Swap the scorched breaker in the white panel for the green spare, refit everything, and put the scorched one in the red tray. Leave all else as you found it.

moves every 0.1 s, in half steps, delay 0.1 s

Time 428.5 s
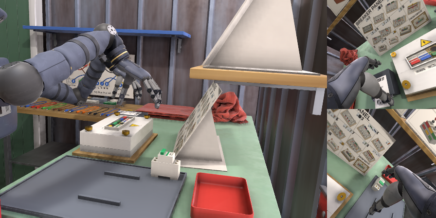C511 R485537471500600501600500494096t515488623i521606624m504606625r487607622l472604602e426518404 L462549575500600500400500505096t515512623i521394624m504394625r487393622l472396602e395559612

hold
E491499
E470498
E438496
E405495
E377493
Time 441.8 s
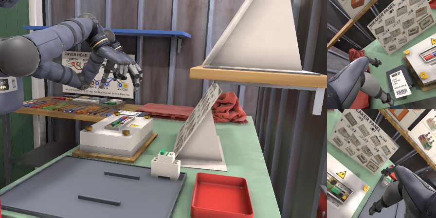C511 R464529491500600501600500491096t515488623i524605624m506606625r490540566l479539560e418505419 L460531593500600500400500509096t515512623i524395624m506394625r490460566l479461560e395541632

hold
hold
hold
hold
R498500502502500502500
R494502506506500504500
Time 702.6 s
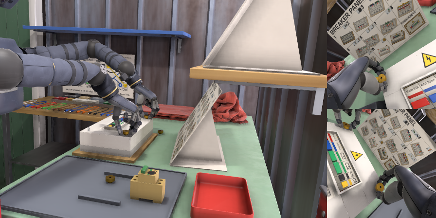C511 R473566490500600501599500513018t513530624i523563625m506563624r490541557l478541552e415511411 L487566557500600500407499537018t515469624i523438625m506435625r490458556l478459551e411499622

R500500504498572500500 L502500504498570500500e493518512
R500500504498570500500t506515496r499502499l500501499 L502500504498570498500
R500500504498570500500 L504498502498570498500e506554504
R502500504498574500500 L504498502500574500500e518578493
R502500504500584502500e517502547 L504498504500584500500e527580478
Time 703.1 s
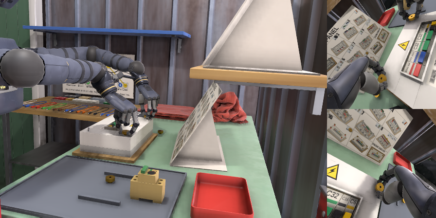C511 R473566490501600500590500456018t513530624i523563625m505563624r490543556l478542551e421512425 L487566557500600501443499582018t515470624i523438625m506435625r490458556l478459551e412510624

R502500502500594502500e525492585 L504500502498592500500
R502500504498600502500e522468597 L506500500498598500500
R500500504496602502500e514446603 L506500500498602500500
R502500502498604502500e506450600 L504500500498604500500
R502498502500584502500t504509498i499493498m500498499 L504500498498582502500t499492498i500504499m500502500
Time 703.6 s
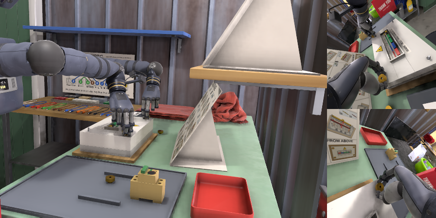C511 R473566490501600500522500403018t514530624i523564625m505563624r490543556l478542551e425504448 L487566558501600500528500596018t515470624i523438625m506435625r490458556l478459551e425518607

R502498502500530502500t500501500i500499500m500499500e500484534 L504498496498530502500t500499500i500501500m500501500
R502500500500474502500t500498500i500501500m500501500 L504498496500474500500t500501500i500499500m500499500
R500500500498428500500t500497500i500502500m500502500e489460457 L502500498502428500500t499502500i499497500m500497500e456494573
R500500502498402500500t501497500i500503500m500504500 L502502500500402500500t499503500i499496500m500496500
R500498500500394502500t500494500i500506500m500506500r500499501l500499501 L500500500500394500500t500505500i500494500m500494500r500501501l500501501
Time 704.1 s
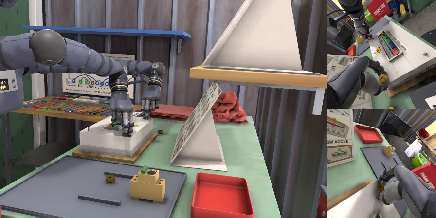C511 R473566491501600500549500413024t514527624i524566626m505566624r490543556l478542551e424497444 L488566557500600501500499600024t515473624i523435625m507433625r490458556l478459551e420517614

R500498500500398502500t501495500m501507501r500499502e491490448 L498500500500396500500t500505500i500493500m500494500r500501502l501502503e444470569
R500498498500410500500m501504501r500498506l501498505 L500500498498408498500t500503500m500495500r500501506l501502505
R498500498502418500500r500499504l501499504 L500500502498418498500i500497500
R500498500502424500500l501499506 L498500502498424500500m500501500e481468517
R500500500500426500500r500498503 L498500500500424500500r500500502l500500502
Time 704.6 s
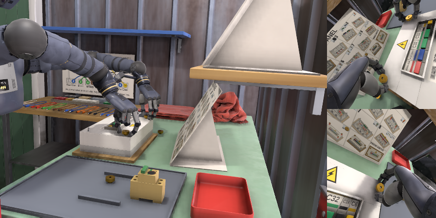C511 R473566491500600500597500477034t514522624i524572626m506572625r490541561l478540556e418495425 L488566557500600500426500568035t514478624i523428625m507427625r490459562l479461556e410509625

R500500498500426500500r500498504l501499504 L500500498500424500500r500500502e502464494
R500500498502424500500l500500502 L500500500500422500500r500500502l500500502
R502500498502422500500r500500502l500500501 L502500500500420500500r500500502
R502500498500420500500r500501501 L502500500500418500500r500500502l500500502e528484466
R502500498500424500500r500501501 L502500500500420500500
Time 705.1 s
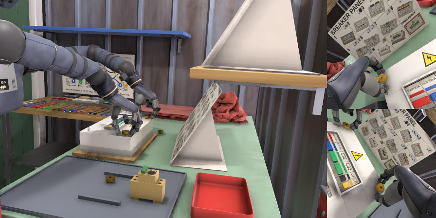C511 R473566491500600499589500546034t514522624i524572626m506571625r490539565l478539559e412498411 L488566557500600499400500503034t515478624i523428625m507429625r490459565l478461559e413503621

R502500500502428500500r500501501 L500500500502424500500
R502500500502430502500 L500502500502428502500
R502500500500426500500e506570494 L502500500500426502500e539492444
R502500498500422500500e514594505 L500500500500422502500
R500502496500418500500e520596527 L500500498502418502500
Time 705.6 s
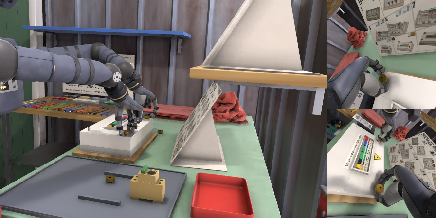C511 R473566491500600500540500592034t514522624i524572626m506571625r490540566l478539559e413513409 L488566557501600499421500439034t515478624i523428625m507429625r490459566l478461560e423501608

R500502498500410500500 L500502498502410502500
R500504500498402500500t501502500i500496499m500498500 L500502500502400502500t500497500i500502500m500502500
R500502502498394500500t501505500i500493500m500495500 L498504500500394502500t500495500i500510500m500505500e533506412
R500500502500394500500i500494500 L498502500500394502500t500495500e527490408
R500498502500426500500t500504500i500495500m500495500 L498500500502426502500t501495500i500505500m500505500
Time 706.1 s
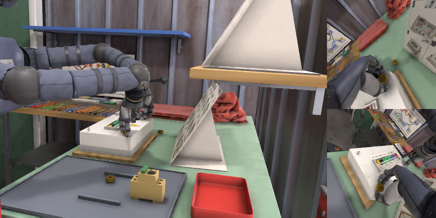C511 R473566490500600501454499589026t515526624i524566626m506567625r490540566l478539559e422522429 L488566557501600500498500400025t514474624i523435625m507433625r490459566l478461560e432501587

R502498502498468500500t500504500i500496500m500495500 L500500500500468502500t501495500m500505500
Rt499501500i500499500m500499500 Lt501499500i500501500m499500500
Rt500505499i500497499m500499499r500500499l501500499 Lt502493498i500505499m500502499r500500499l501500499
Rt500510497i499495498m500497498r500500497l501500497 Lt502490497i499507498m500503498r500500497l501500497
Rt500511497
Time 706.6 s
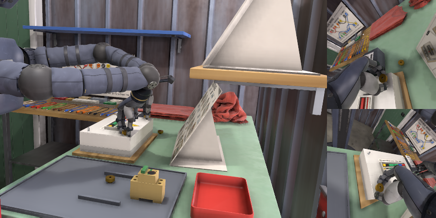C511 R473566490499600500442499581021t516528624i524563625m506564624r490540565l479539558e423521434 L488566557500600500512500401020t514471624i524437625m506436625r490459565l479461558e433502584

Rt500511497i499494499m500496499r500500497 Lt502489497i499507498m500504499r500500497
R500500504t500512497i499493498m500495499r500500497l501500498 Lr500500497l501499497
Rt500514496i499492498l501500498
Rt500515496m499495498r500500497l500500498 Lr500500497
Rr500501497l500500498 Lt502490498r500499497l500500498
Rl500500498
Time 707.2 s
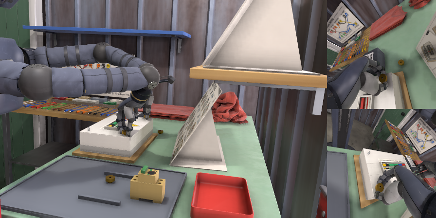C511 R473566491499600500442500581019t516528624i524562625m506562624r490540559l479540554e424521434 L488566557500600500512500401019t514471624i524437625m507437625r490459559l479460554e433502584

R502500502500514498500 L502500502500514500500
R502500502500554498500r500501498l500501498 L502502502500554500500r500499498l500499498e488480533
R502500502500588500500 L500502500500588500500t502489497i499507498
R502500502502602500500e458498402 L500502500500602500500t502487497i499508498e470472572
R502500502502600498500r499501499l500501499 L502502500498600500500t502485496i498509497m500504498r499499499l500499499
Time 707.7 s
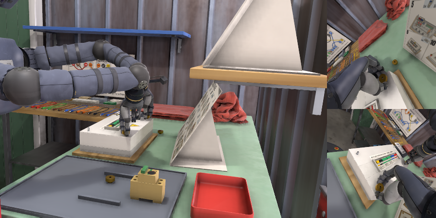C511 R473566491500600499491501600019t515528624i524562625m506562624r490541557l478540552e418522418 L488566557500600500460500409019t515471624i524437625m506437625r490458557l479459551e429497595

R500498502502594498500 L502502502498594500500t501490497i499507498m500503499
R502500502502588500500 L502502500500588500500e464494568
R502500502502584500500 L502502498500582500500t502489497
R500500502502580500500 L500502498498580500500m500502499
R500500502502580500500 L500502500498580500500e459510560
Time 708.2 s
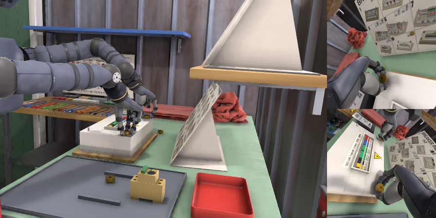C511 R473566491500600499565500576018t513528624i524561625m505563624r490542556l478541551e412514407 L488566557500600501406500466019t514471624i524437625m506437625r489457556l478458551e419497613

R502500502502584500500t504515496r500501499 L500502500498582500500
R502500502500586500500 L500502498498584500500t501488497i499508498m500503499e465506544
R502498502500580500500 L500502498498580500500t500486497
R502498502500576500500 L500502498498574500500t501485496i498509498m500504499e481504521
R500500500500572502500 L500502498500572500500i498510497
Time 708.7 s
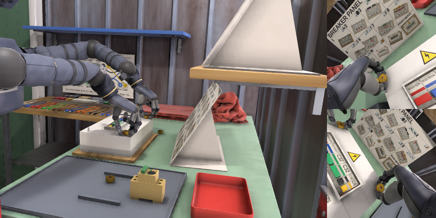C511 R473566491500600501599499513018t513529624i524561625m505563624r490543556l478541551e415511413 L488566557500600500407500537019t515471624i524437626m506438624r489457556l478458551e411498623

R500500500500570502500t506515496m501494498 L500502498500570500500
R500500502498570502500 L500502500500570500500e504554508
R500500504498572500500 L500500500500570500500e508570504
R500500504498580502500 L500500500500580500500t499484495i499509497m500502499e519580489
R500500502500590502500 L498502500500590500500
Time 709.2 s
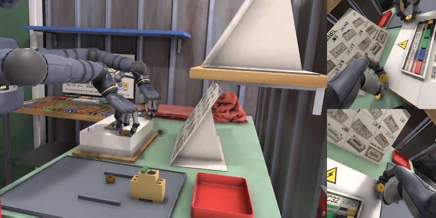C511 R473566491501600501586500449018t514529624i524561625m507564625r490543556l478541551e422511428 L488566557500600501449499586019t517472624i523437626m506439624r489457556l478458551e413512623

R500500502500596502500e523492589 L498502500498596500500
R498500502498602502500e518462597 L500502500500602500500t496485496i499510497
R498500502498604502500t507514496m499491497e512452601 L498500500500604500500t493486496
R500500502498602502500t507512497m499492497e505474592 L502500502500602500500t493489497i499507498
R498500502500570502500t503504499i499497499m500496499 L502500500500570500500t497496499i499503499m500502499
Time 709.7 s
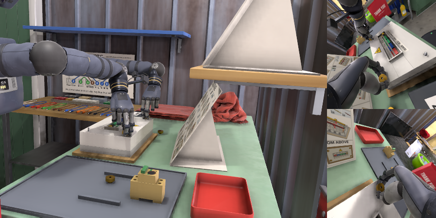C511 R473566491501600500514500401018t513530624i524561625m506565625r490543556l478541551e426505451 L488566557500600499536501593017t520469624i524438625m506437625r489457556l478458551e426518604

R498500502t500499500i499500500m501500500 Lt500501500i499500500m500500499
Rt500497500i500502500m501501500 L502500500t498503500i500498500m500498500
R494500502t500497500i500503500m500502499 L502500500t497504500i500497500m500496500
Rt500496500i500504500m500503499 Lt497504500i500496500m500495501
R496500500t501495501i499508500m499505500r500499504l500500502 Lt496506500i500493500m500494501r500501502l500501503
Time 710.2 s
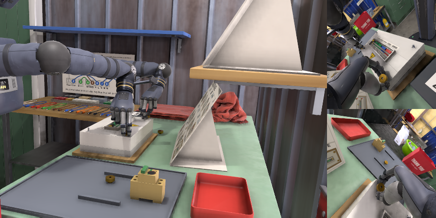C511 R473566491501600500502500400025t512526624i525565625m507569625r490543556l478541551e426506453 L488566557500600499547501588025t520474624i523435625m506434624r489457556l478458551e429517600

Rt502496500i499508499m499504500r500499503l500499503 L500500500502500500500t496505500i500492500r500502506
Ri499506500m500501500r500498507l501498506 Lt496503500i501493500m500497500r500500505l501502506
Ri500502500m500499500r500499504 Li501495500r500501503l501501504
R498500500i500499500l500500503 Lm500499500r500500502l500500503
Ri500499500r500500502l500500502 Lr500500502l500500502
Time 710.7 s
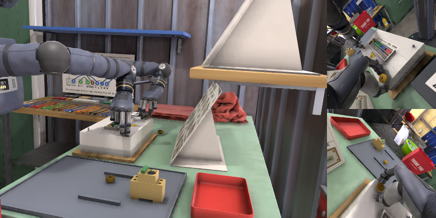C511 R473566491500600500502500400034t514523624i524572625m506571625r490541562l478539557e426506453 L488566557500600500547500588036t516478624i524426625m506429625r490459562l478460557e429517599

Rr500500502 Lr500500502
Rr500500502l501499502 Li500501500r500500502l501500502
Rr500500502 L500500502r500500502
R500498500 L500498502i499502500r500500502l501500501
R500492500e498486502 L500492500i499502500
R498482498r500500501e498480500 L500482500500498500500r500501501
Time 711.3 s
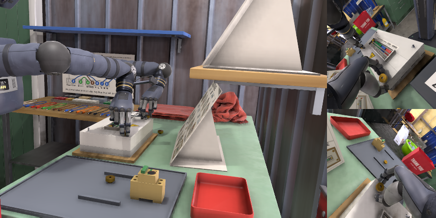C511 R473565491500600500502500400034t514523624i523572625m506571625r490541565l479539559e426505453 L488566557500600500547500588035t516478624i524427625m506429625r490459565l479461559e429517600

R498472492500494500500e498474492 L502468504500492500500i500501500
R497466478500482500500 L509464510500476500500
R495468454500462500500 L517468517500452500500
R496474432500442500500 L526476527500430500500
R495484412500424500500 L532486534500414500500e462490566
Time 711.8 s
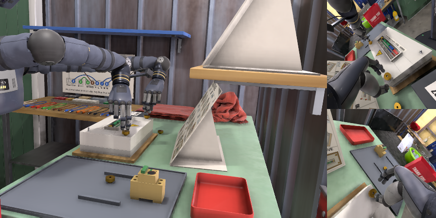C511 R472558482501600500528500404034t514523624i523572625m506571625r490541566l479539559e423497440 L492558561500600500516500599035t516478624i523428625m506429625r490460566l479461559e425514607

R490492400500414502500 L534492536500404500500e456486569
R490496394500412502500 L534496536502402500500e452484563
R490498398500412500500 L532502532500402498500e459484553
R490502406500414500500 L528514530500404498500
R493512412500418500500e403520386 L524526527500408498500
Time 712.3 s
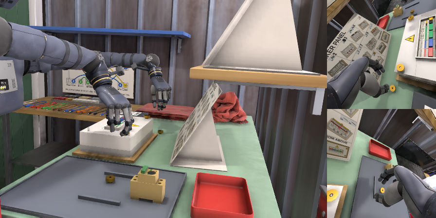C511 R471557456500600500588500453034t514523624i523572625m506571625r490541566l479539559e404495401 L500558570499600500434499575035t516478624i524428625m506429625r490460566l479461559e414510621

R493530420500420500500 L519538519500414498500
R496544428500426500500 L515548513500422498500
R497558444500442500500 L509556510502442500500
R500560462500460498500 L506560506502462500500
R499548484500478500500 L504550504500482500500
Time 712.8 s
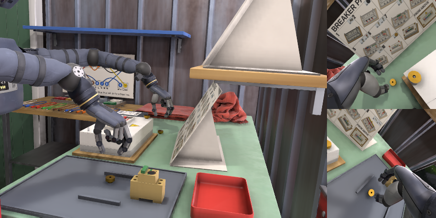C511 R470569439500600500600500510034t514523624i523572625m506571625r490541566l479539559e386504384 L504570574500600500403500524035t516478624i524428625m506429625r490460566l479461559e413509622

R500532496500492500500 L500536502500494500500
R500514500 L498516502
L498506500
R500500498
hold
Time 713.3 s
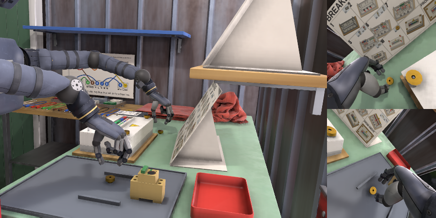C511 R469573439500600500599500513034t514523624i523572625m506571625r490541566l479539559e386506383 L504575574500600500402500521035t516478624i524428625m506429625r490460566l479461559e414511622

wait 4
R502500500
hold
hold
hold
R498506500e502496502 L500508500
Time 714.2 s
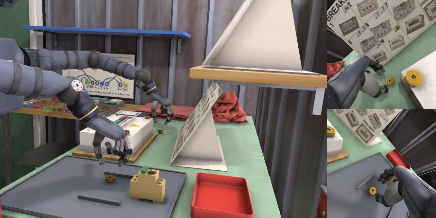C511 R470573439500600500599500513034t514523624i523572625m506571625r490541566l479539559e386506383 L504575574500600500402500521035t516478624i524428625m506429625r490460566l479461559e414511622

R498518500 L500518500
R500532500 L498532500e502506498
R500544500 L498542500e504508496
R500544500 L500544500
R498538500 L500540500
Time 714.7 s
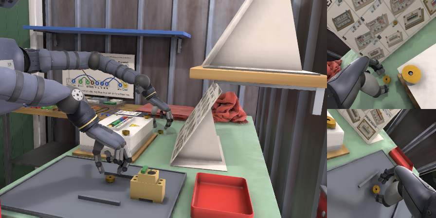C511 R470582439500600500599500513034t514523624i523572625m506571625r490541566l479539559e388509384 L504584574500600500402500521035t516478624i524428625m506429625r490460566l479461559e415513621

R500524500 L500526500
R500514500 L500514500
hold
hold
Lt499499500
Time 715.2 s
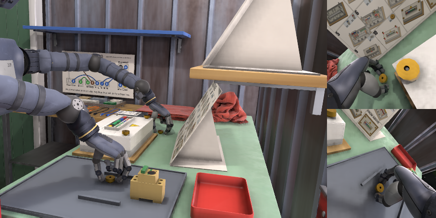C511 R470585439500600500599500513034t514523624i523572625m506571625r490541566l479539559e388511384 L504587574500600500402500521035t515478624i523428625m506429625r490460566l479461559e415515621

Rt501507500i500492500m500492500 Lt499492500i500508500m500508500
Rt501511500i500489500m500488500 Lt500488500i500511500m500512500
Rt501510501i500489500 Lt500489500i500511500
Rt500499501i500495500m500498500 Lt500497499i500501499m500501499r500500499
Rt500502499i500499499m500499499 Lt501493498i499500499m500500498r500500497l500500497
Rt501507497i499499499m500498498r500500497l500501498
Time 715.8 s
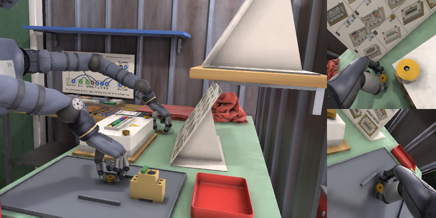C511 R470585439500600500599500513021t515526625i524563626m506563626r490541566l479539559e388511384 L504587574500600500402500521021t515472624i524435625m506436625r490460565l479461559e415515621

Rt501507498l501500497 Lt501491498i499505499m500505499r500500497
Rt501508498i499496499m500496499r500500497l501500497 Lr500500497l501499498
R500500500m500495499r500500497l501500498 Li500506499l501499498
Rl500500498 Lr500500497l501499498
Ri500496499r500500497l500501498 Lt500492498r500499497l500500498
Rl500501498
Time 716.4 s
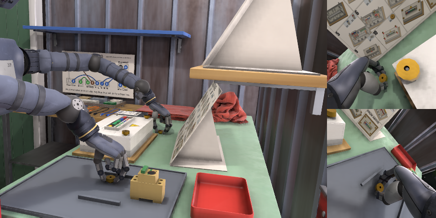C511 R470585439500600500599500513020t515528624i523564625m507563626r490540561l479539555e388511384 L504587574500600500402500521020t515471624i524436625m506437625r490460560l479459554e415515621

R500498500r500501498 L498498500r500499498l500499498
R500490500r500501498l500501499 L498490500
R500476500t500508498l500501499 L500478500
R498462500 L500462500
R498452500r500501499e494476498 L500450500
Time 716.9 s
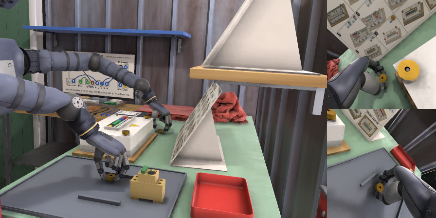C511 R470582439500600500599500513020t515528624i524563625m507563626r490541558l478541553e387509384 L504584574500600500402500521019t515471624i524436625m506436625r490459558l479459552e414514621

R500452500e496474500 L500450500
R500462500 L500462500
R500478500 L500480500
hold
L500498500
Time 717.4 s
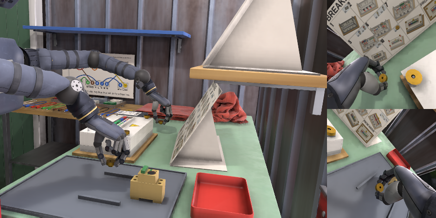C511 R470573439500600500599500513020t515528624i524563625m507563626r490542558l478541553e386505383 L504575574500600500402500521019t515471624i524436625m506437625r490459558l479458552e414510622

hold
hold
hold
R498490500500484500500 L500492500500494500500
R498478502500468500500 L500484500500486500500
R496464506500450500500 L498474498500476500500
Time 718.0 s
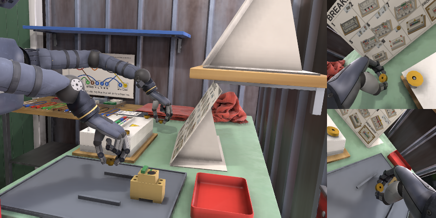C511 R470571439500600500597500524020t515528624i524563625m507563626r490542558l478541553e385505383 L504574574500600500401500517019t515471624i524436625m506437625r490459558l479458552e414510622

R495456510500434500500 L494466498500470500500
R489454523500424500500 L488460499502464500500
R482456537500416500500e514520505 L480458497502454500500e500468494
R475462550500408500500e529524514 L470456494500448500500
R470470562500402500500e544516525 L455458491500444500500t502492498r500499499
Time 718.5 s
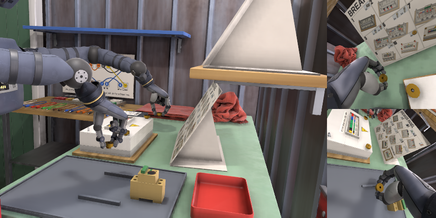C511 R466560446500600500558500581020t515528624i524563625m507563626r490542558l478541553e387507383 L499563573500600500402500480019t515471624i524436625m506437625r490459558l479458552e414503621

R464480572500398500500e556512537 L441464489500440502500
R461490578500396502500t501507498i499496499l500500499e571512552 L429474490500440502500
R461498578500394502500e574510562 L425484488502440502500
R461500578500394500500e576510572 L423494487502438502500
R461502578498396500500e575506582 L421498485500438502500
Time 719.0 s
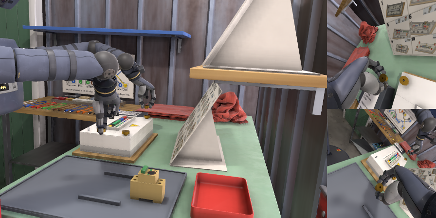C511 R456557466500600500468500595020t515528624i524563625m507562626r490542558l478541552e404510397 L482557570501600500427501431019t516471624i524436625m506437625r490458557l479458552e415498618

R461502578498396500500e574502592 L419500485500440502500
R461502578498396502500e568494600 L417502487500440504500e516480471
R461500580500396502500e560488607 L419502487500440504500e514460465
R461502578500398500500e551492609 L425504486500444504500e510452463
R462502574500402500500e540494608 L437506488500452502500e506458468
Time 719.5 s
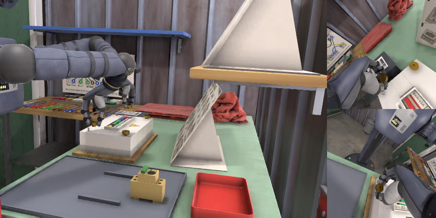C511 R445557487500600500404500528020t515528624i524563625m507562626r490542558l478541552e420509424 L461558566501600500473500404019t516471624i524436625m506437625r490458557l479458552e418491611

R466504568500410500500e530488600 L451510491500464502500e504470474
R473510554498430500500e519478579 L468514496500476504500e503482482
R482514535498454500500e509474554 L482514497500488504500e503490488
R493516514500478500500e504486526 L492512496500496502500e504498492
R498512502 L498508496t500492499
